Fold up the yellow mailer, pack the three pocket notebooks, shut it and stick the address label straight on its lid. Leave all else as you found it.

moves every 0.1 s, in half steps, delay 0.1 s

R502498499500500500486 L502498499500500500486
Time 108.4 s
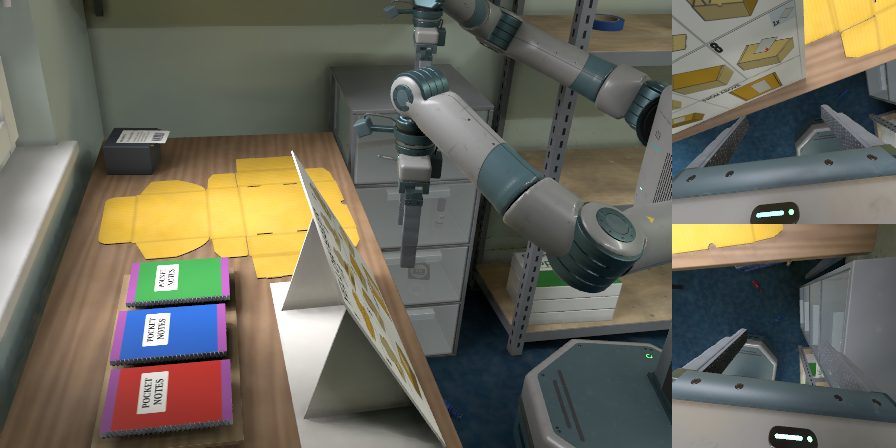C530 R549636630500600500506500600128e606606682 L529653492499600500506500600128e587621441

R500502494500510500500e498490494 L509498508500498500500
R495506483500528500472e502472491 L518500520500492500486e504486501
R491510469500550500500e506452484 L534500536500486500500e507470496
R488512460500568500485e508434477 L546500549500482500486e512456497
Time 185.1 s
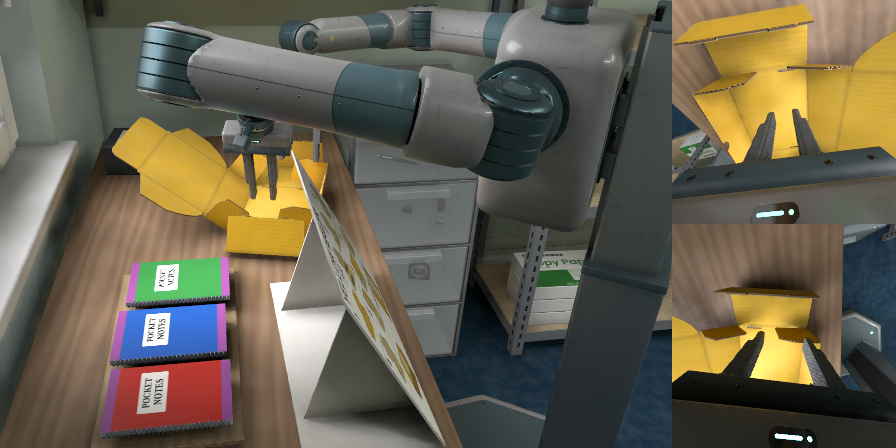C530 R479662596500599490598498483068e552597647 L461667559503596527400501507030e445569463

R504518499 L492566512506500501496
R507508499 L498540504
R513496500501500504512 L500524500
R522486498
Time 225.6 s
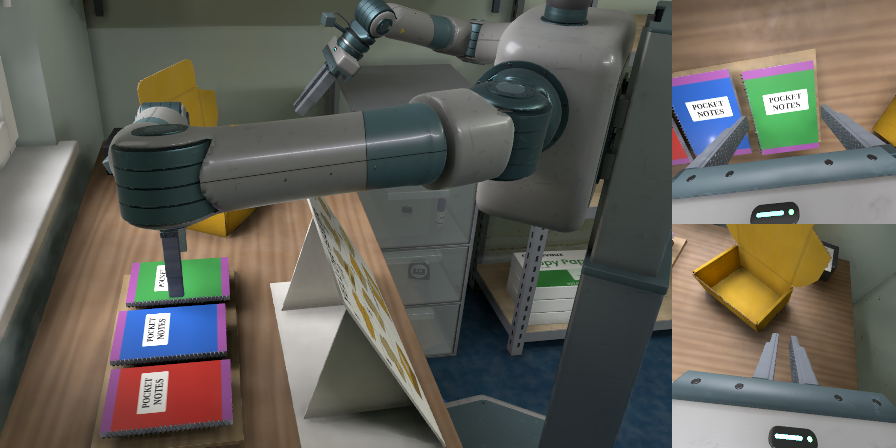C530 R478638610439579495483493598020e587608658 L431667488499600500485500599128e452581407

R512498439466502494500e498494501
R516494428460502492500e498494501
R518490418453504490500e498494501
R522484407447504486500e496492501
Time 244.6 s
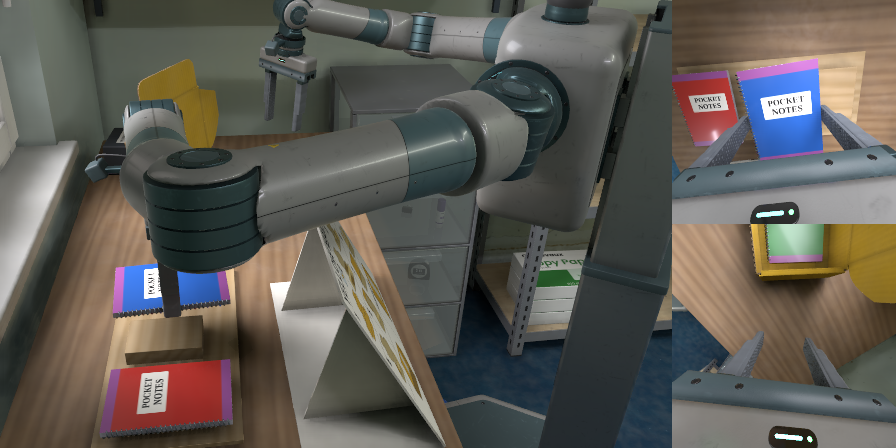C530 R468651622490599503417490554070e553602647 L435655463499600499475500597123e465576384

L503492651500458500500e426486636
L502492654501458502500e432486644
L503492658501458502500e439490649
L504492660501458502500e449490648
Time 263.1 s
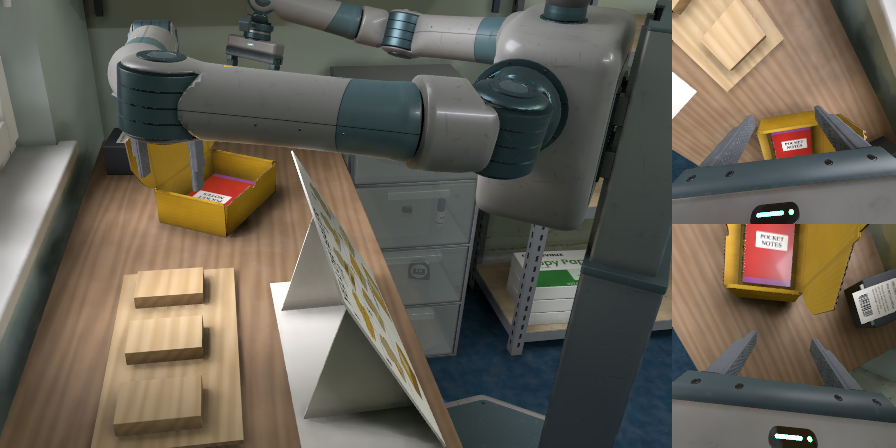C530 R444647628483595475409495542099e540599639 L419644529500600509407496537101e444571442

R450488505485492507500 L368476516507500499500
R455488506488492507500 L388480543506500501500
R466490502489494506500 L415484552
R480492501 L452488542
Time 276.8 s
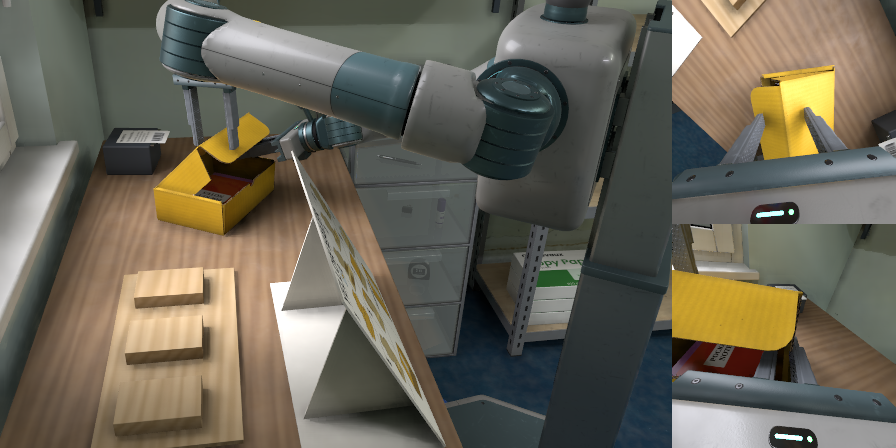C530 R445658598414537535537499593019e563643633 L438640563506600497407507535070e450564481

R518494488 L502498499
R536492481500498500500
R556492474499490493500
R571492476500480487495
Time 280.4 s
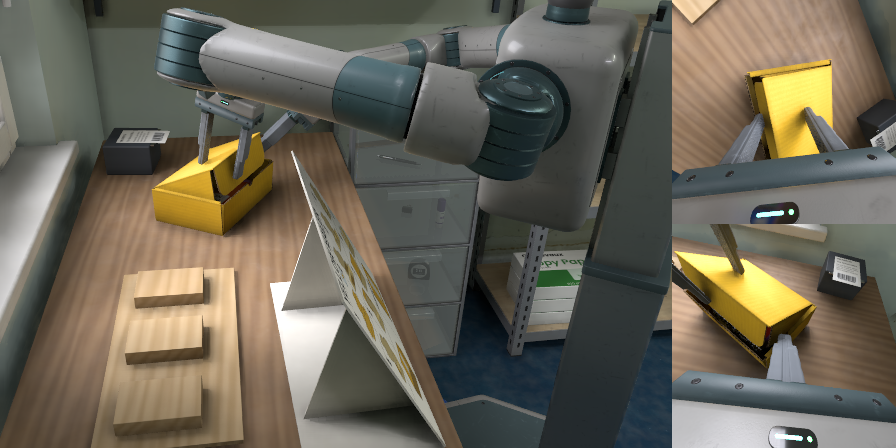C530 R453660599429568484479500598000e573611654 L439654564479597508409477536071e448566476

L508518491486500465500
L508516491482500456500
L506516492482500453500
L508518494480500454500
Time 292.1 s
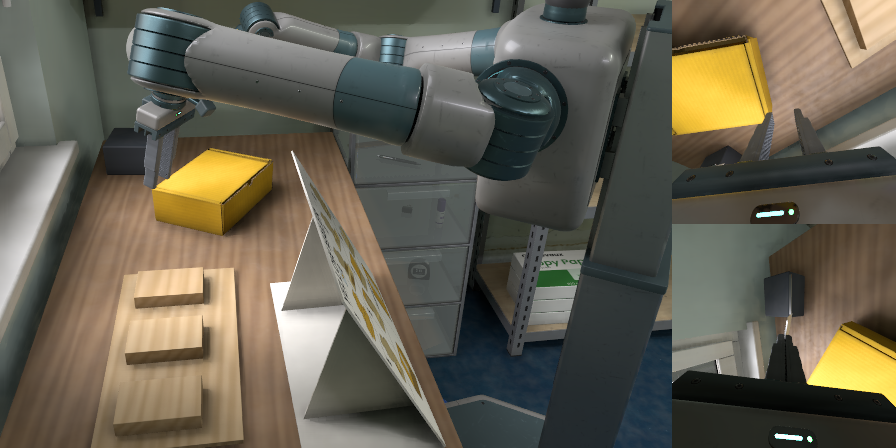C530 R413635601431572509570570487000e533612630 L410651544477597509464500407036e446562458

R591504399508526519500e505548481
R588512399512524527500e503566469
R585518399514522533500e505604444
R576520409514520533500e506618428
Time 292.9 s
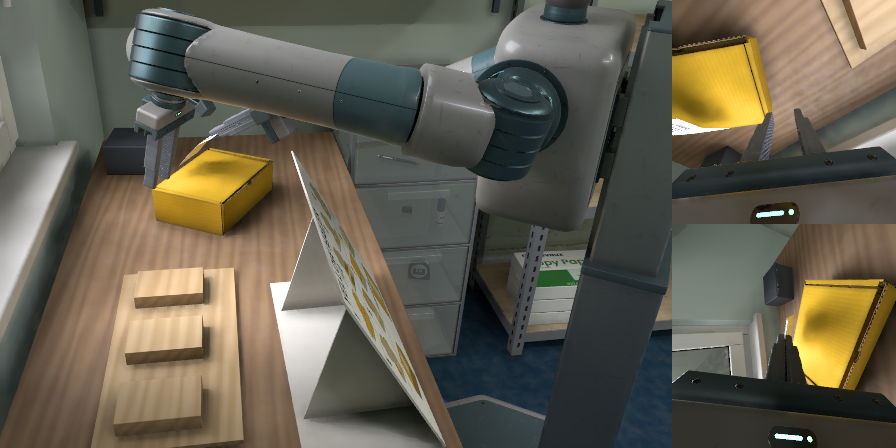C530 R436639574420551532547586482000e536637616 L410651544477597509464500407036e446562458

R505500496
R503500497
hold
R504500499 L503496503
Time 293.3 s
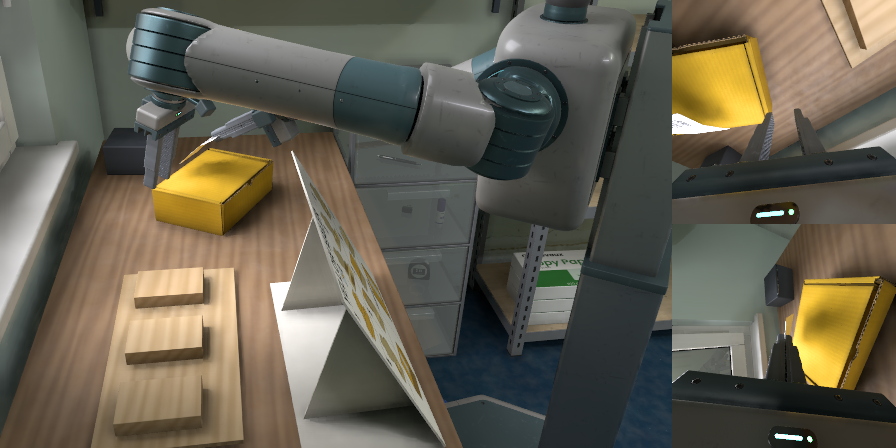C530 R436639574420550533547587482000e536638616 L410651544477597509464500407036e446562458

R506514498498500501500e512526490 L511494522499500496500
R510528497e523546481 L520490546498500491500
R510538497e526550481 L530488574494500487500
R513538497e527544486 L536486594493500482500
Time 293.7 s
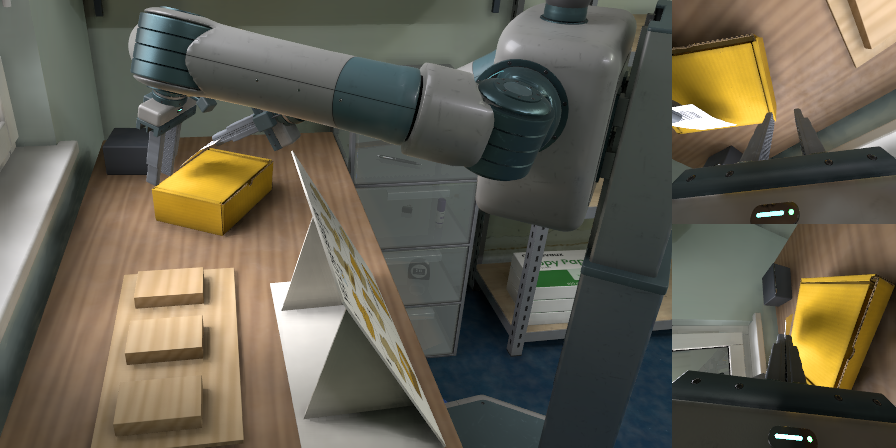C530 R437642574420550532547587482000e537641614 L412651548479597509464501407036e446562460

R519540495501500504500e534550485 L538484606491500479500
R525544492504500507500e546562477 L539486610493500479500
R528548490503500510500e553566477 L542506608494500484500
R527550488505500512500e558570473 L544526604495500488500
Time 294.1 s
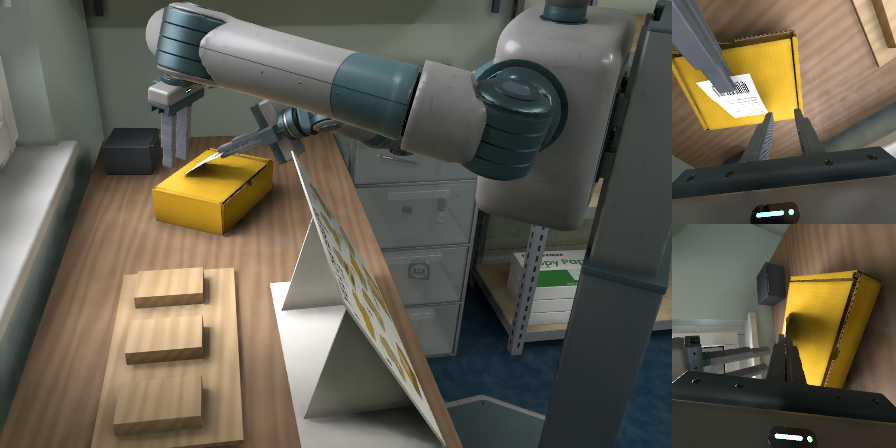C530 R439649573419548533545588483000e542649612 L417649564490599504464500407036e449565478

R524550491505500512500e558568470 L540540586
R518548493e552556475 L530544568
R512536495502500506500 L520546540
L514548520
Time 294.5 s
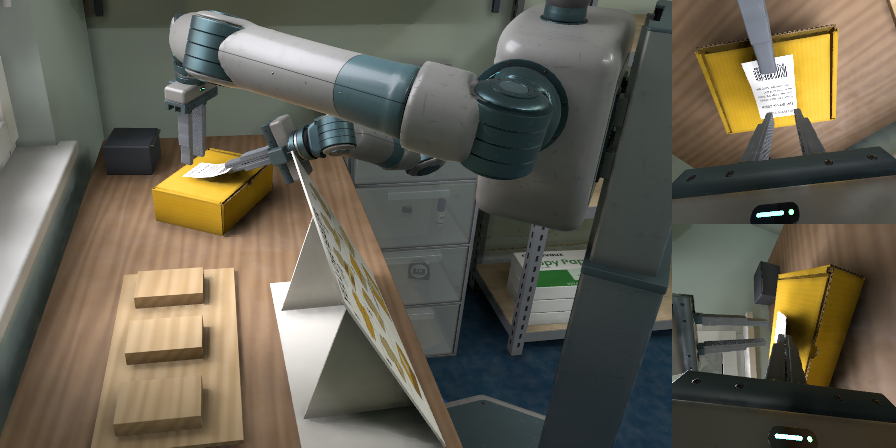C530 R442657572416543534540590484000e551659607 L423655577494600502464500407036e455571495

R504510499 L507544505
L504538499
L502526496
hold
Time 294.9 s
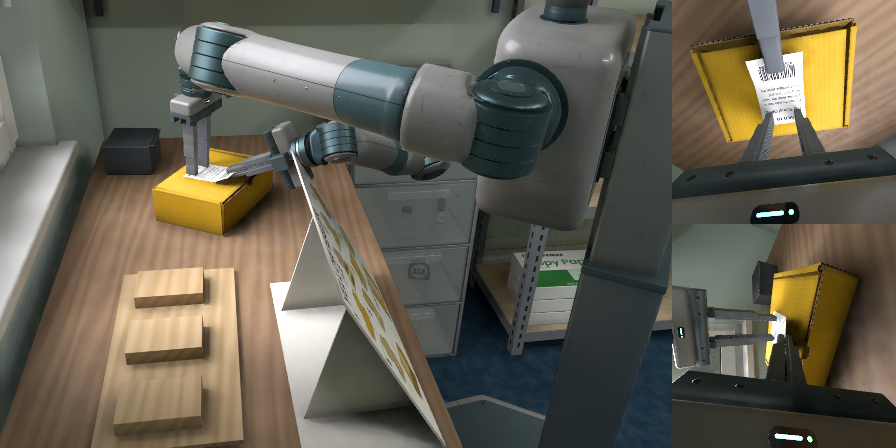C530 R443659572416542534539591485000e554661606 L424661579494600502464500407036e456576498

L506502495
L515492493
L539490484
L558490476
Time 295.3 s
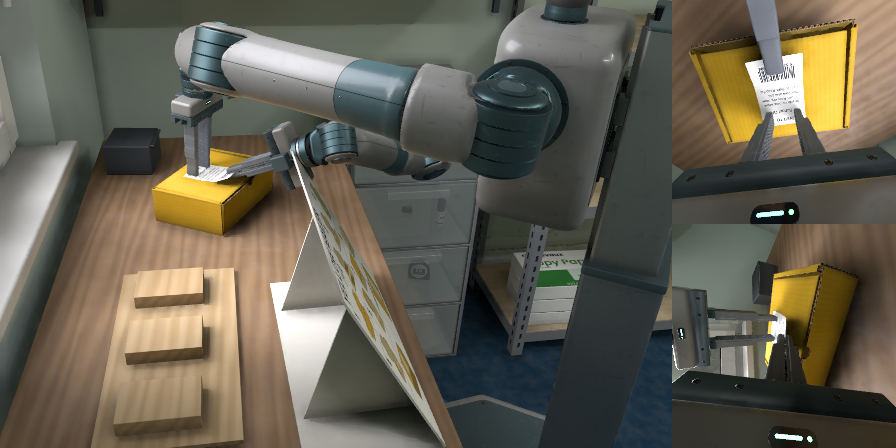C530 R443659572416542534539591485000e554661606 L425662579494600502464500407036e456575498

L556498477
R502496499500500500509 L542512481
L524518491
R502496499 L513522494
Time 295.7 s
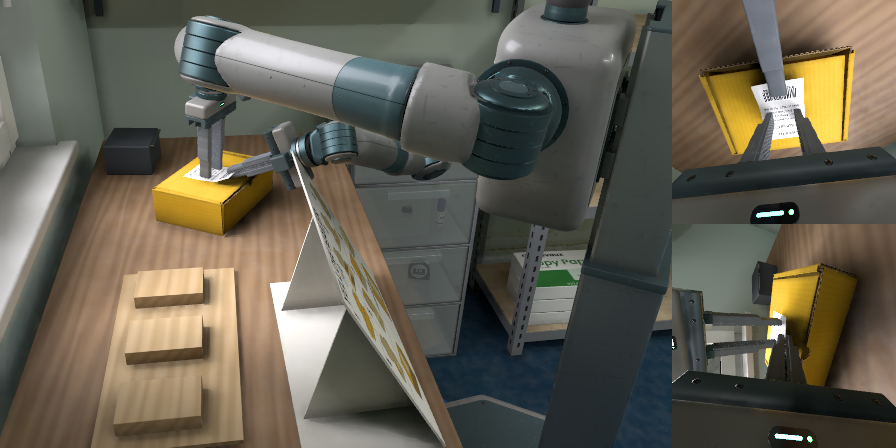C530 R443659572416542534539591485009e554662606 L432662576493600503464500407036e453572493

R505498496
R511500494
R520498489
R527496488
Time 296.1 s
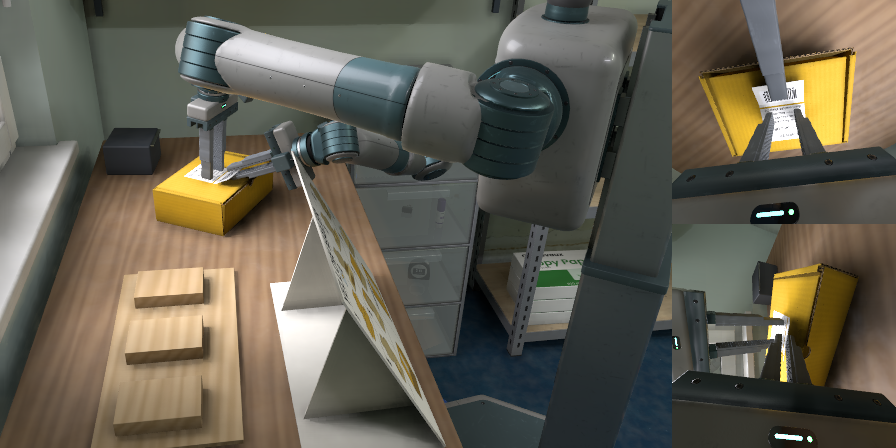C530 R444659571416542534539591485009e554662606 L432662575493600503464500407036e453573492

hold
R513496494
R506498498
hold
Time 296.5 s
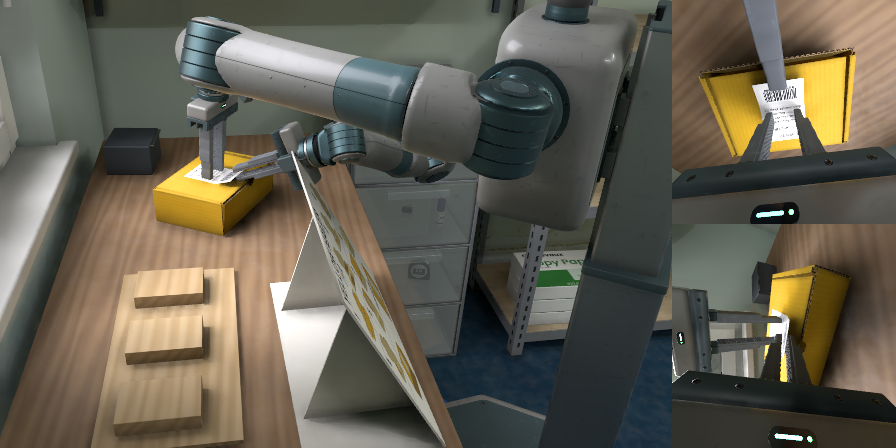C530 R447658570416542534539591485009e555663606 L432662575493600503464500407036e453573492

hold
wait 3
R497500500
hold
hold
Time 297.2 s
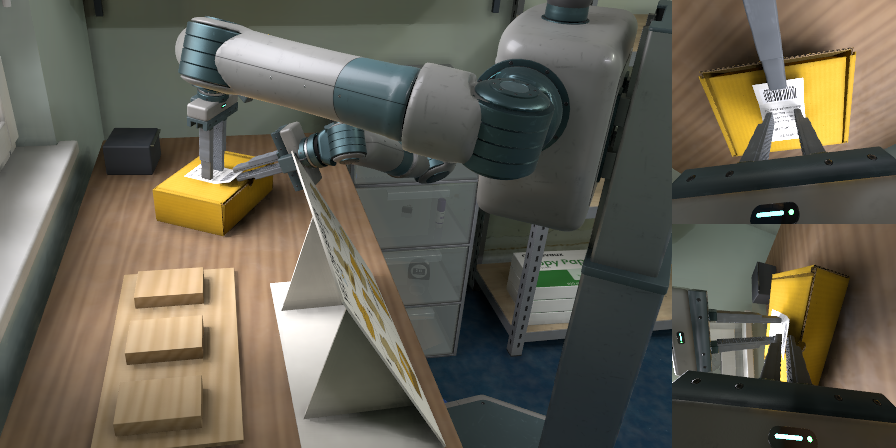C530 R447658570416542534539591485009e556663605 L432662575493600503464500407036e453573493

R500498500
hold
hold
R529490497499500496503e501496507
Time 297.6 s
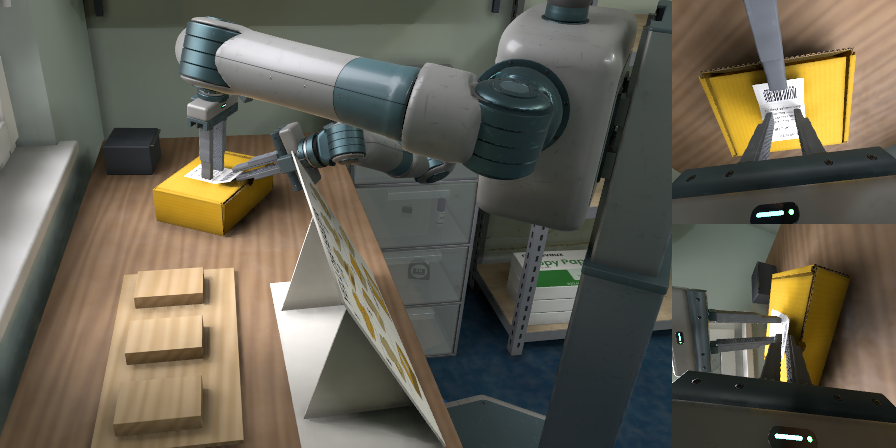C530 R447659570416542534539591485009e555663605 L432662575493600503464500407036e453573493

R553482498496500493504e507496512 L507516496
R565478519497500490500e519494529 L509504495
R561482546497500490497e531488544 L515490493
R553484568498502491500e541482559 L543484483
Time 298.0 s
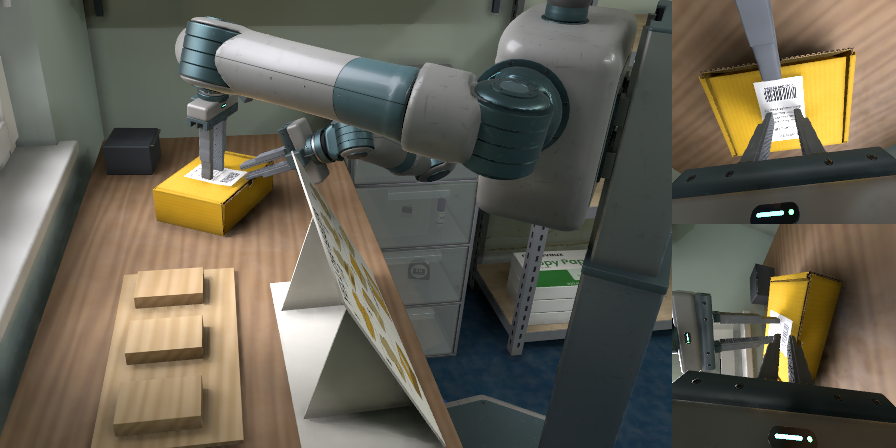C530 R452657570417545533542589483013e557663607 L433662575493600503464500407036e453573492

R548484577498500491500e546478566 L568480475
R549484581496500493500e552474569 L569488474500502500500e494472477
R546486584495500491500e553470570 L556506477
R537490586490500485500e546462571 L531518485
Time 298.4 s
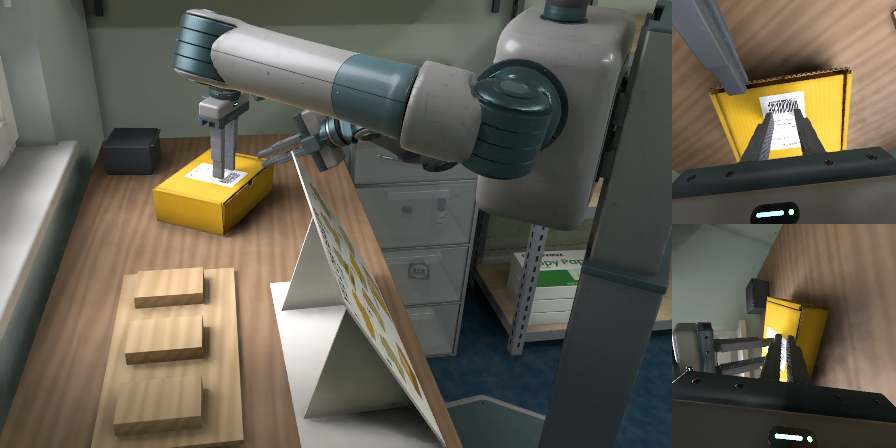C530 R460654581419549532546587482010e564660617 L440660573493600503464500407036e452569489

R524494586483500480497e536454569 L516522492
R511498579477498475500e524450563 L507518496
R502504571471496472495e512450555
R495506563467496470500e503452547 L503498497
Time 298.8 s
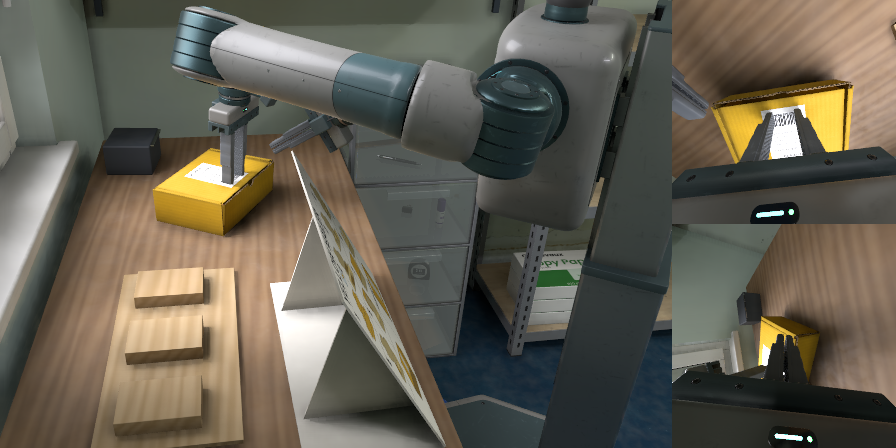C530 R465654595424559528554581476003e570653627 L444662571494600503463500407036e452568488

R490504560466496468500e495452541 L499486493500500500481
R489504559465496470500e491452533 L474470472503500500500
R485500554467496470500 L444456445505500503489
R474502534475496463500 L418462422508500501500
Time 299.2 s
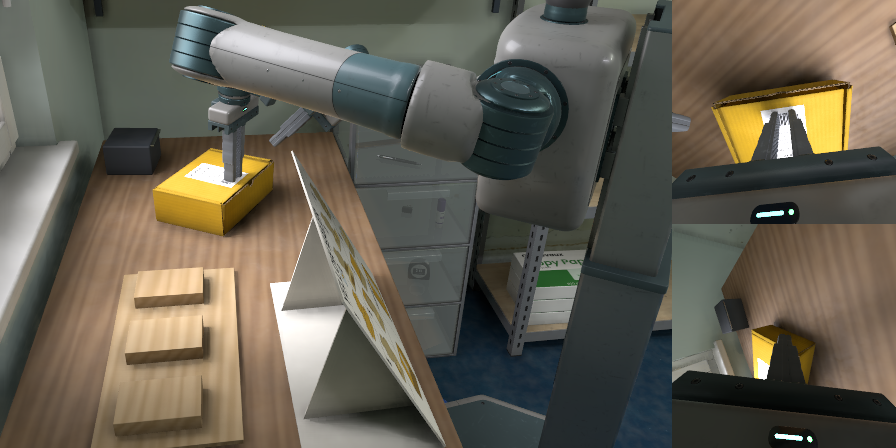C530 R463655605435574514567565464000e570646634 L443661570494600503463500407017e452567487

R459504510483494457500 L408478410510500500493
R445506493491494451500 L406500404510500500500
R439508486494492448500 L415516407510500500500
R439506483495492447500e362418455 L442518429
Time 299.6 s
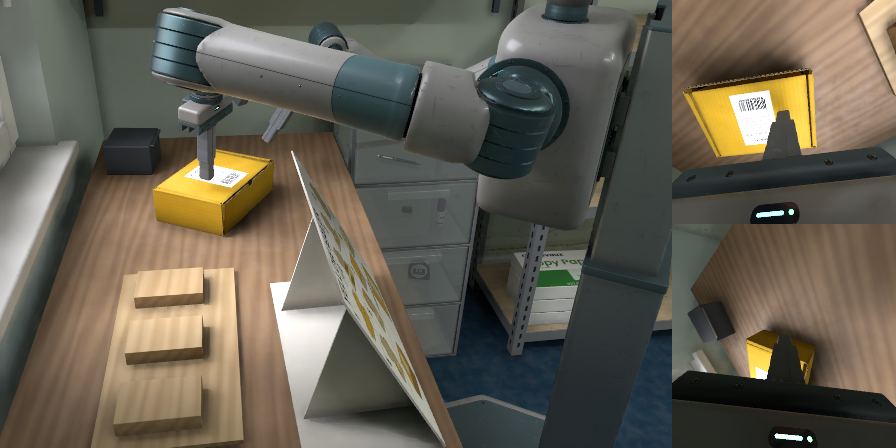C530 R458656609452588503580545459000e559638635 L430657558493599507463505407000e447566472

R441502481495492450500e368404456
R443508469497494456500e380412449
R446516459498496466500e395434439
R461526462 L500508497
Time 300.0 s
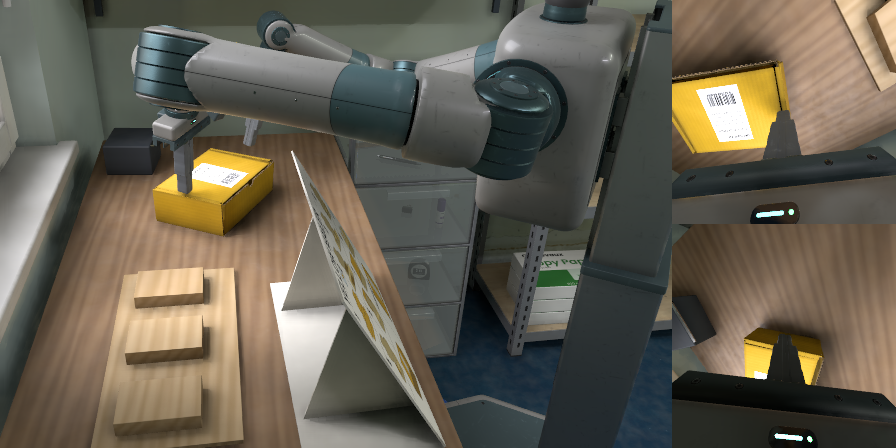C530 R448658606478598498590519462000e539625628 L422659550494599511463507407000e445568462

R478528474 L499518498
R494530489500500497500 L499528498
R502530496 L501530502
R504534499 L501532502
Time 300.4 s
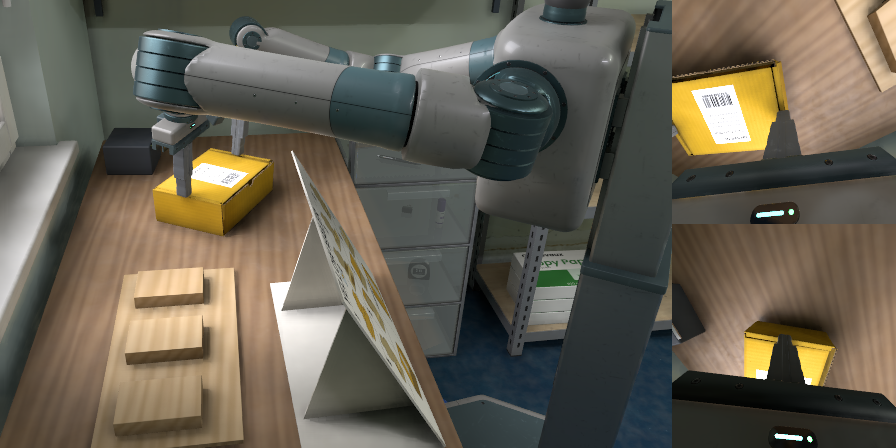C530 R443661602487599498592511463000e530621622 L422661549493599510463507407000e445570462

R504540499 L500538500
R503542500 L500540500
R503540500
R503530500 L500528500
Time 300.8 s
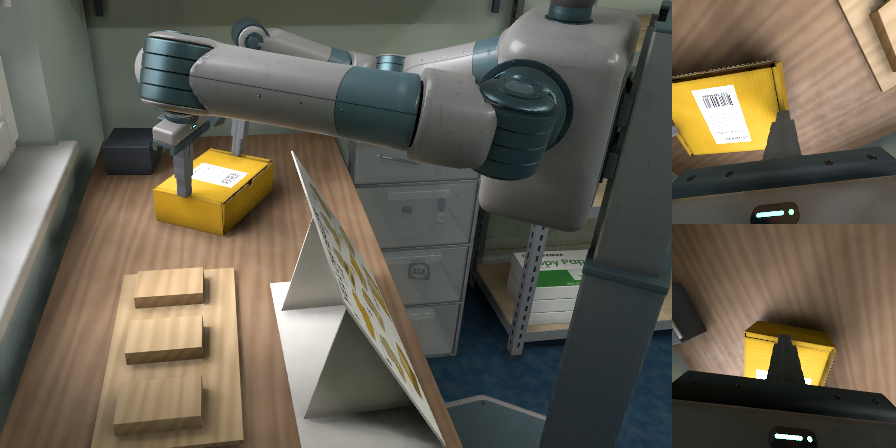C530 R443661602486599498592512463000e530622622 L422661550493599511463508407000e445571463

R503514500 L500512500e501498504
R504492502e497486505 L500490497
R507466505500500497520e499458521 L502462493500498500520
R520438509e509436542 L509434482
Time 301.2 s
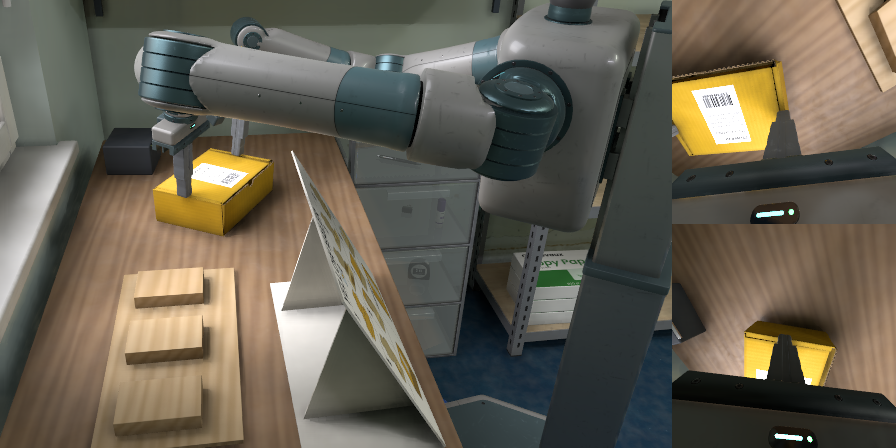C530 R443661602487599497592511463000e530621622 L422661550494599510463507407000e445570463

R537416514501500502540e520418559 L519410469501498502540
R557416513501500502530e532424564 L533414455501500502530
R561432514e534436557 L535434451
R547460510e527458540 L525462461
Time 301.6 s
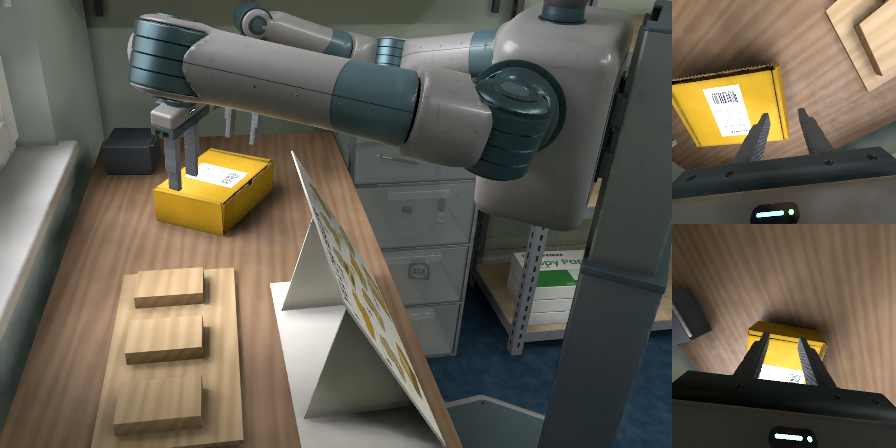C530 R447651604487599498592511463050e533611630 L424651546493599511464508407050e445563457

R526480507
hold
hold
hold
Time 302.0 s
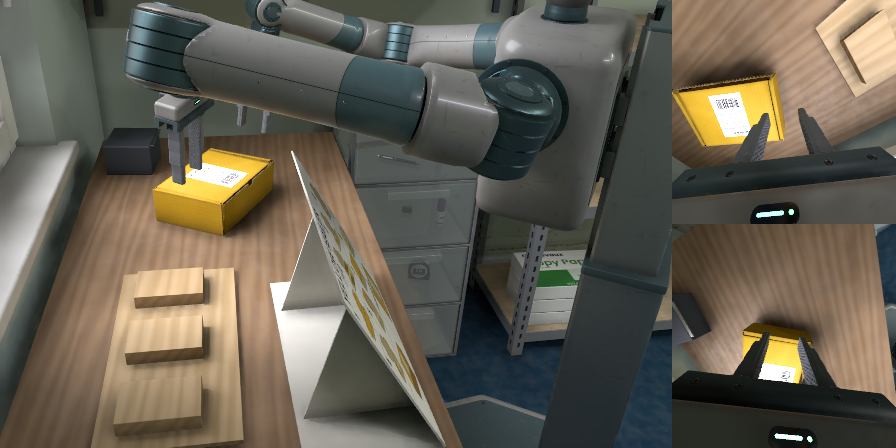C530 R452647605487599498592511463050e537606635 L426646541493599511464508407050e446559452

hold
L504498499
hold
hold
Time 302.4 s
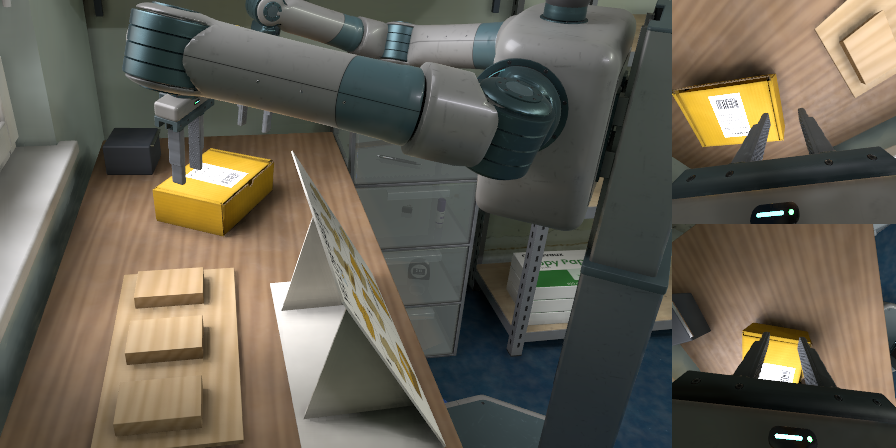C530 R453646605488599498592511463050e537605635 L427646541493599511464508407050e446559452

hold
hold
hold
L502498499
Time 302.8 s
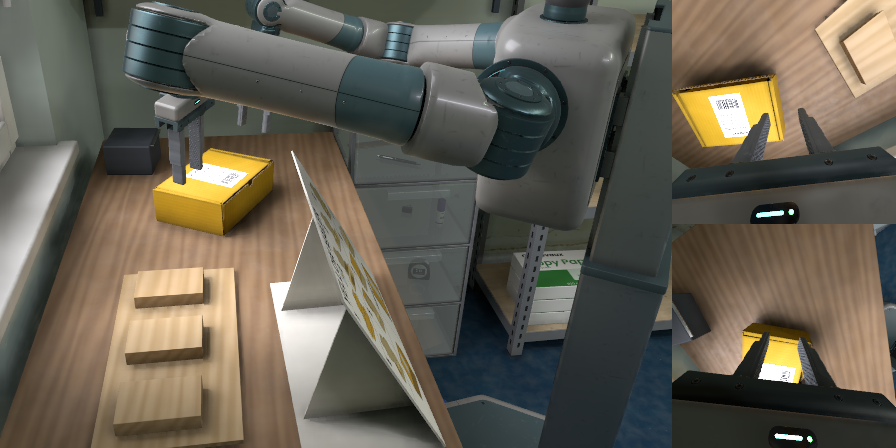C530 R452647605488599498592511463050e537605635 L427646541493599511464508407050e446559452

hold
hold
hold
hold
hold
R502498499
done
